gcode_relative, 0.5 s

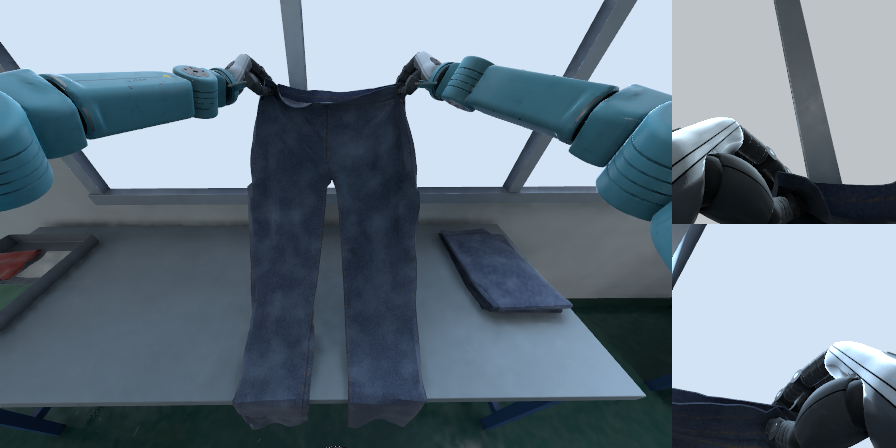R 784 -164 593, 70 38 -60, 69 -17 70, 0, tips 15 43 122, 21 57 125, 4 55 124. L 784 168 594, 69 -49 -53, -70 -25 -67, 0, tips 15 -42 122, 20 -55 125, 4 -54 125. Base. Head 0 40. Camera 118 0 699, 77 0 -64, 0 -100 0

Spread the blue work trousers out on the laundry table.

T1 G91 G1 X22.3 Y-0.6 Z-13.8 A-1.4 B-4.4 C-2.3 S0.0
T2 G91 G1 X22.9 Y1.3 Z-13.9 A3.1 B-4.1 C3.1 S0.0
